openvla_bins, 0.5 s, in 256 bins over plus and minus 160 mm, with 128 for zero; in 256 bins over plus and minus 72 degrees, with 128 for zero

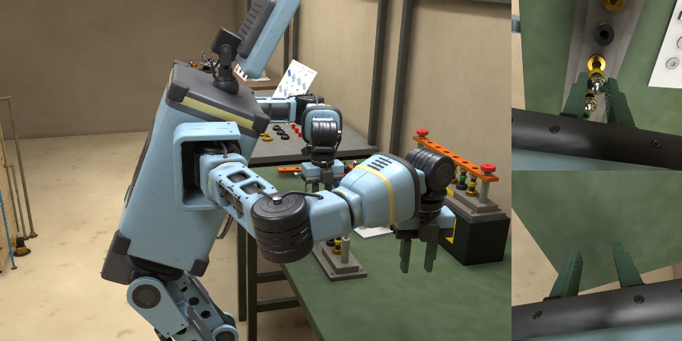R 323 190 1045, 0 93 36, 100 -3 7, 38. L 187 93 1486, 1 93 35, 97 -9 22, 23. Base. Camera 731, 0 -93 -36

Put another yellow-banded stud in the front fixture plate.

128 128 128 128 128 128 88 128 141 133 128 128 128 0 128 128 128
